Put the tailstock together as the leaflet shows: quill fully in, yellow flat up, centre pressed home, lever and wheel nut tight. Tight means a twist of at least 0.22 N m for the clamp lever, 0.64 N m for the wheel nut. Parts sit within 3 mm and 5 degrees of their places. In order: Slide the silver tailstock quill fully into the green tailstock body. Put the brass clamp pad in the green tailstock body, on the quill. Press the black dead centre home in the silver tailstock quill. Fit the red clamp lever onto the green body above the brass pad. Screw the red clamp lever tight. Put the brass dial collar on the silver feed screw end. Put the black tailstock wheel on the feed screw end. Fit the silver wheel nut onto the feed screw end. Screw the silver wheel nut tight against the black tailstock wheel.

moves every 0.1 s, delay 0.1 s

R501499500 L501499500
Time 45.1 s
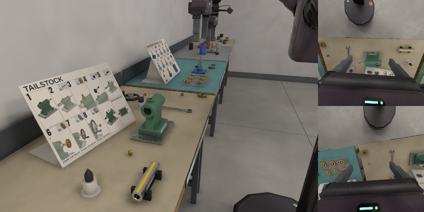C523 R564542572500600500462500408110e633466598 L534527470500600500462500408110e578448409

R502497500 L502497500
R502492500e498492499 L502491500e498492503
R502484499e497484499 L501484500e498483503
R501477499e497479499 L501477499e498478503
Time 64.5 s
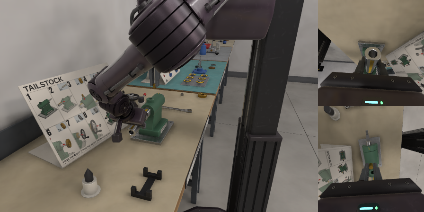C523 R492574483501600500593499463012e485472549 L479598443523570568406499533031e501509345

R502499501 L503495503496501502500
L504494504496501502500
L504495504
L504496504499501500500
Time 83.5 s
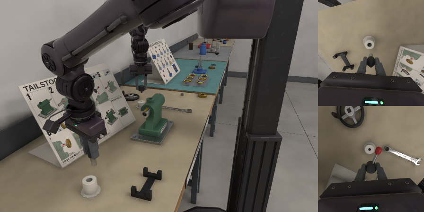C523 R474597540500600500600500510030e519482580 L449596393502599517420491559023e501494339

R511471458 L513497523519505498500
R510473456500501499500 L513497523519505499500
R510474455e470494483 L514498523519505499500
R510475454e467494479 L515499523518504499500
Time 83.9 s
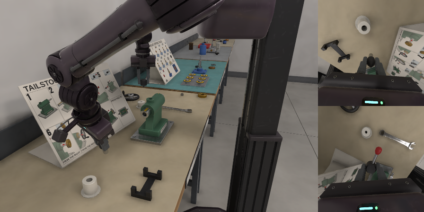C523 R479582519500600501600500508030e513481576 L456594404507588547425473560023e506495336

R510477453500501500500e466492475 L515500522518504499500e499507502
R511480452e462486467 L515500522519505498500e498502503
R512483451e461484461 L514498523519505499500e496511506
R512487451500501500500e462483453 L514499522518505499500
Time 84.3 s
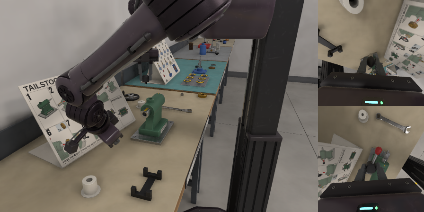C523 R482573501500600500600500507030e497476565 L461595413511574566428460556023e506497336

R511491451e467489453 L514500521518505499500
R510501457e474500456 L514499521518505499500
R509510464e481510464 L514499522518505498500
R506513478499501500500e489512476 L513498522518504498500e493519515
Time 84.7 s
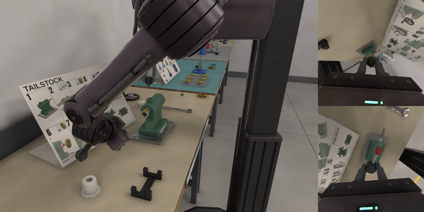C523 R486568480500600501600500507030e482472545 L467595422519552583431447549023e505504339

R503512490e494509487 L513497522518504499500
R501509497 L514498522518505499500
R501505501 L514499522518505499500
R501501501 L511497520517504499500
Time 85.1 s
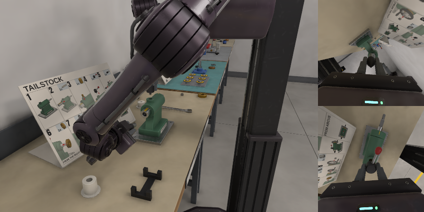C523 R488575471500600501600500506030e479476537 L473594433527523593433435536023e502513347

L511497519515504499500
L509497516510503499500
L507498513506501499500
L505499509
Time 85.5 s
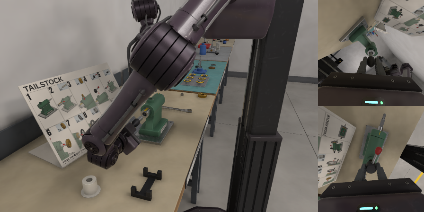C523 R488575471500600500600500506030e479477537 L477593440533503594433430525023e500520355

L504499506
hold
hold
hold
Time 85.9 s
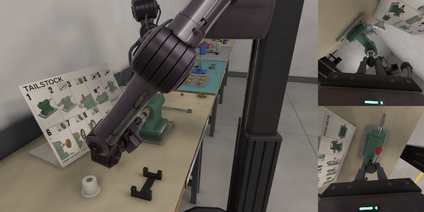C523 R488575471500600500600500506030e479477537 L478593443533500594433429523023e500522356

hold
hold
hold
R502499502 L501499502
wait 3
R501501501 L502498501
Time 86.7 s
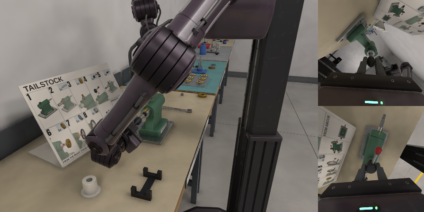C523 R488575471500600500600500506030e479477537 L478593444533500594433429523023e500522356

R500502501500502500500
R500504502500503500500 L503499503
R501506502500503500500 L503499504
R501507502 L502499504
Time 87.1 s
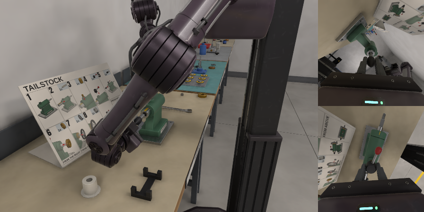C523 R488576471500600500600500504030e479478537 L478593444533500595433429523023e500522356

R502507502 L502499504
R502505501
R501503501500502501500 L502498502
R501501501500513501500
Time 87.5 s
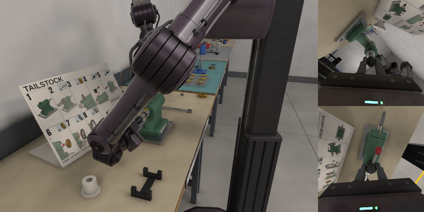C523 R488579471500600500600500502030e479480538 L479593445533500594433429523023e500522356

R501501502500525500500
R501501502500536500500
R501501502500542500500e502508503
R501501502500539500500e500499499
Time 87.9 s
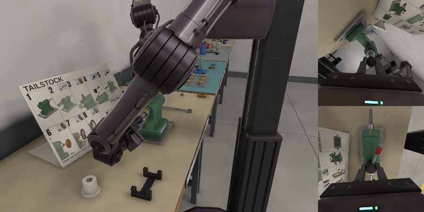C523 R488580471500600500595500468030e480482539 L479593445533500594433429523023e501522356

R501500502500531500500e499493496 L501499501
R501499502500518500500
R500498502
R500496502
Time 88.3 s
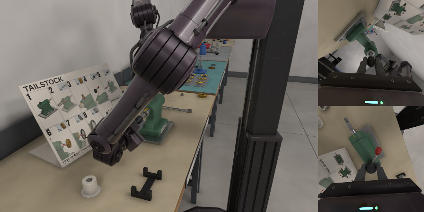C523 R488580471500600500571500430030e480481538 L479593445533500594433429523023e500522356

R500495502
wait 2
R500497502
R500499502500500500515
R500499502500500500512
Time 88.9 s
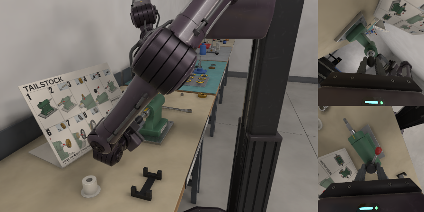C523 R488580471500600500571500429030e480481538 L479593445533500594433429523023e501522356

hold
hold
R501499501
R502495500
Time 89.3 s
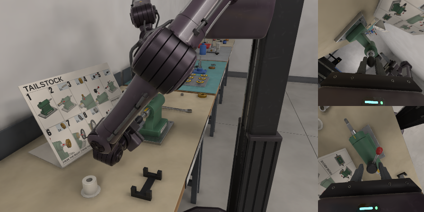C523 R488580472500600500571500429045e480481539 L479593445533500594433429523023e500522356

R502489500500500500496
R502484501500498500500
R502482503500494500488
R501487505500489500500
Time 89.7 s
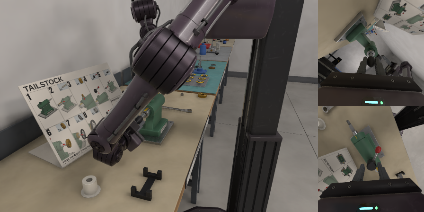C523 R488574472500600500572500431031e480479539 L479593445533500594433429523023e501522356

R502493507500485500487
R502496509500483500500e503490507
R503497509500482500487
R503499509500483500500
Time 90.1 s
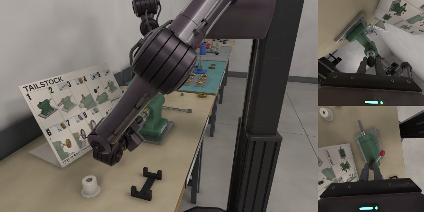C523 R488572474500600500585500447013e481475542 L479593445533500594433429523023e501522356

R503500510500485500500
R502503511500490500500
R502508511500495501500
R502514508
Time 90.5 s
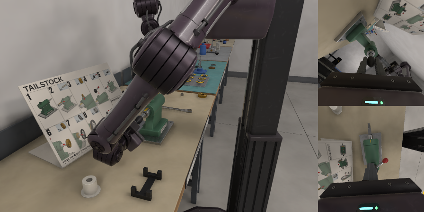C523 R489572479500600500594500467000e483474545 L479593445533500594433429523023e501522356

R502517504500500500500
R501514502
R503509500
R509504496
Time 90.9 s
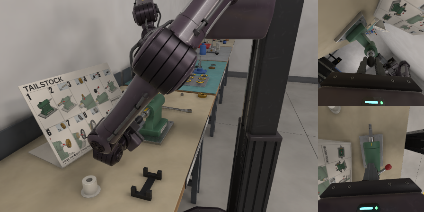C523 R489579480500600500595500468000e483478546 L479593445533500594433429523023e501522356

R517501491
R519499480
R515499470e486504467
R501499464
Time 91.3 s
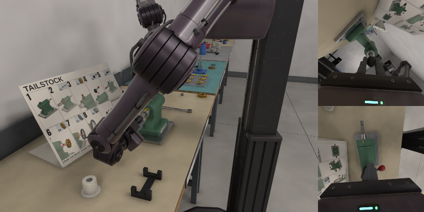C523 R495580474500600500595500468000e481480541 L479593446533500594433429523023e501522356

R484499466
R471498479
R464498498
R469498518
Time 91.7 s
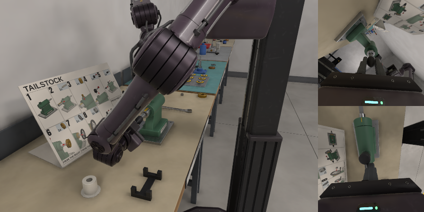C523 R489580463500600501595500468000e477481529 L479593445533500594433429523023e501522356

R481498532e508489530
R500499538
R517499535
R530500522
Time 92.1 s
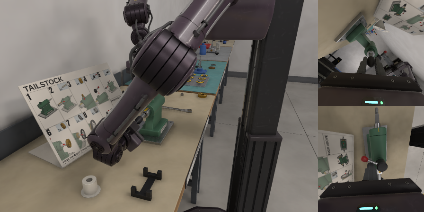C523 R481579474500600500595500467000e480477540 L479593445533500594433430523023e501522356

R538500506
R534500487
R525500471
R507500464
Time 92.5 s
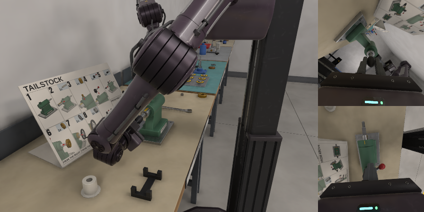C523 R495579475500600500595500467000e481479542 L479593446533500594433429523023e501522356

R489500466e490501469
R473499476e495496482
R464499493e499493500
R467499513
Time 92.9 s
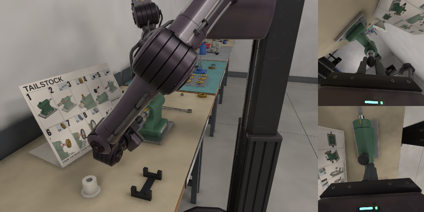C523 R488579463500600501595500468000e477481529 L479593445533500594433429523023e500522356

R475499529
R493499537
R512499537
R528500527
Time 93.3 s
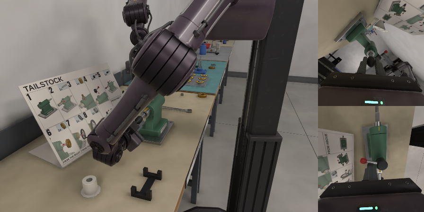C523 R480579473500600500595500467000e480478539 L479593445533500594433429523023e501522356

R537500511
R536501492e494505488
R528501477e487504472
R512500466
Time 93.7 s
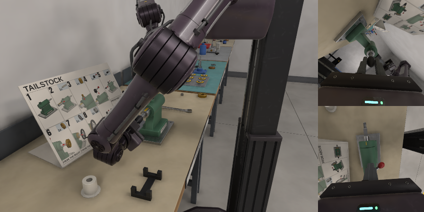C523 R494579477500600500595500467000e482479543 L479593446533500594433429523023e501522356

R495498464
R479498473
R468499487
R466499507
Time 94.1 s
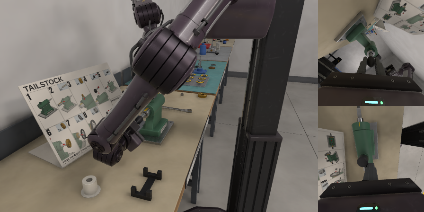C523 R490579464500600501595500467000e477481530 L479593445533500594433429523023e500522356

R470499523
R487499535
R505499537e512492533
R515499529
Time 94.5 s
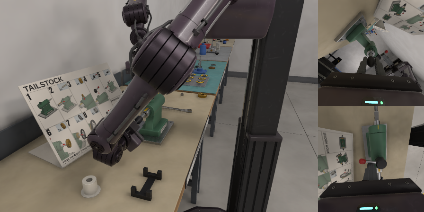C523 R480579472501600500595499467000e480479539 L479593445533500594433429523023e501522356

R520499518
R518500509
R515501504
R512502503
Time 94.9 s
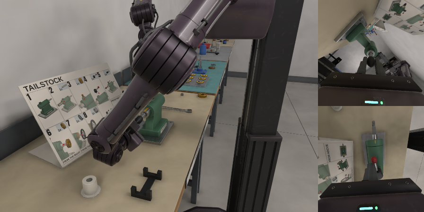C523 R486579480499600499595501467000e483478546 L479593445533500594433429523023e501522356

R511502503
R511502503
hold
R505502503
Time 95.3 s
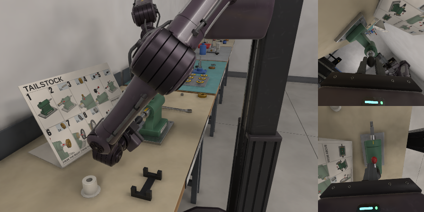C523 R488579480499600499594501467000e483478547 L479593445533500594433429523023e501522356

R502501503
R498498502
R495493501
R495484499
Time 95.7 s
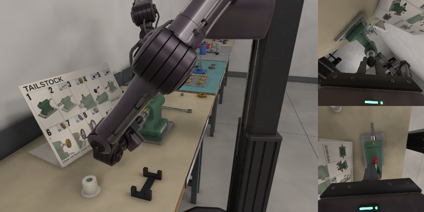C523 R487578480500600500595500468000e483478547 L479593445533500594433429523023e501522356

R497478499
R498482500
R499488500
R501494500
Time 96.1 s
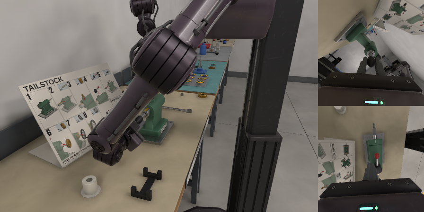C523 R485571480500600500595500467000e484474548 L479593445533500594433429523023e501522356

hold
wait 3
L502500502
L503500503
L503499505
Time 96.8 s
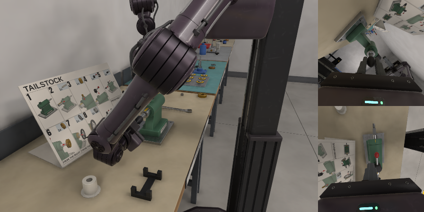C523 R485570480500600500595500468000e484473547 L479593446533500594433429523023e501522356

L503498507
L504499509
L505499511
L506500513
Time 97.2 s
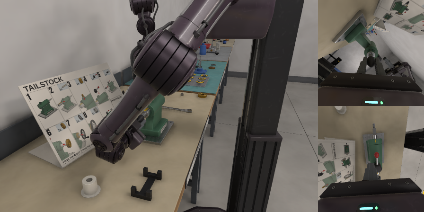C523 R485570480500600500595500468000e484473547 L480593449533500594433429523023e501523357

L506500514
L505499514
L505499512
L504500509
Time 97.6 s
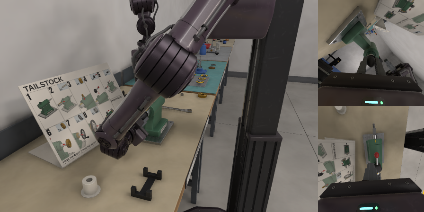C523 R485570480500600500595500468000e484473547 L482593455533500594433429523023e501525359

L504500508
L505500510
L505500511
L505500511
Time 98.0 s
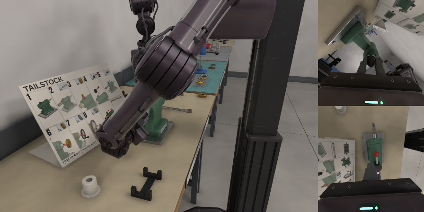C523 R485570479500600500595500468000e484473547 L482593455533500595433429523023e501525359

hold
hold
hold
L504500507
L503500503500500501517
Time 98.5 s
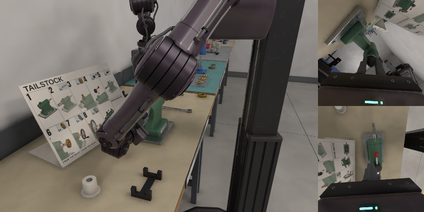C523 R485570479500600500595500468000e484473548 L482593455533500595433429523023e501525359

hold
L502500503
hold
hold
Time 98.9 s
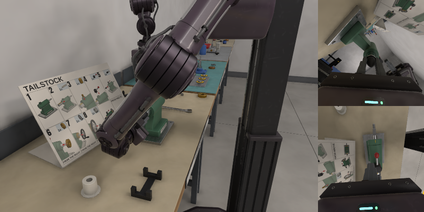C523 R485570480500600500595500467000e484473548 L482593455533500595433429523024e501525359

hold
R501499500
R501497500 L500499496
R501494501 L499499491
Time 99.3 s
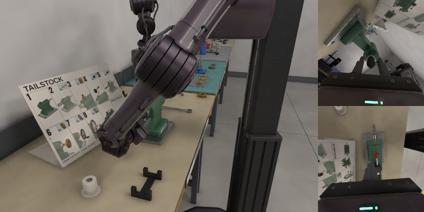C523 R485570480500600500595500467000e484473548 L483594456533500594434429523040e501525359

R501491501 L496499482
R502489500e501491501 L493497474
R502490500e501488500 L491491467
R501492500e500489497 L492484462
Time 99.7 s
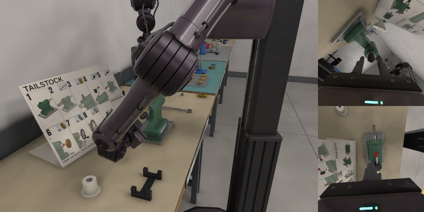C523 R485566480500600500595500468000e484470548 L480593448533500595434429523040e501523356

Re500493499 L493476459
L495470457
L496466458
L496464459
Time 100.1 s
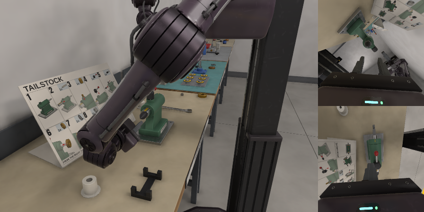C523 R485565480500600500595500467000e484467547 L477585433532500595434429523040e503513346

L497466459
L497468458
L497471457
L497474456
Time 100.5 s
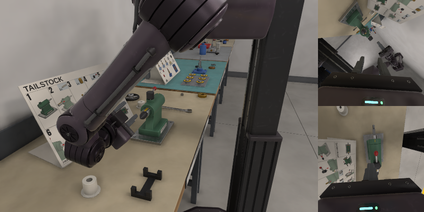C523 R485565480500600500595500468000e484467547 L475569411532500595433429523040e506499337

L498478458
L498481464
L499486474
L500491484
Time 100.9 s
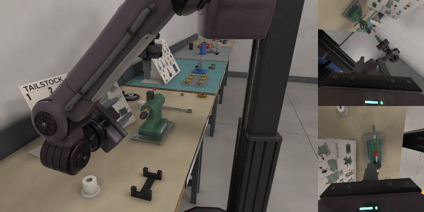C523 R485565480500600500595500467000e484467548 L473559392532500595433429523040e506487334

L501496493
hold
L501499501
hold
